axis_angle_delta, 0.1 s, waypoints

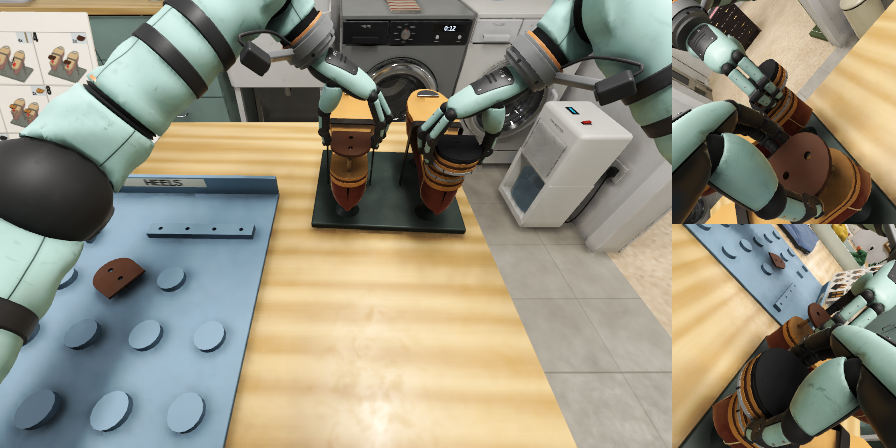R 599 -163 160, 1 1 -100, 6 100 1, 54, tips 13 6 105, 17 72 105, 3 72 105. L 626 -22 171, 0 0 -100, 6 100 0, 54, tips 13 -6 105, 18 -73 105, 4 -73 105. Base. Head 0 29. Camera 257 -1 399, 67 0 -74, 0 -100 0

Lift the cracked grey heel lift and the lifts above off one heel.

right position: 0.0 0.0 0.0; rotation: -0.94 0.29 -0.17 0.7; gripper: 4.0; thumb: 0.0 0.5 0.0; index: 0.0 -0.3 0.0; middle: 0.0 -0.2 0.0
left position: -0.1 0.0 -0.6; gripper: 4.0; thumb: 0.0 -0.5 0.0; index: 0.0 0.4 0.0; middle: 0.0 0.2 0.0
base: 0.1 -0.1 0.0
head: -0.7 -0.1
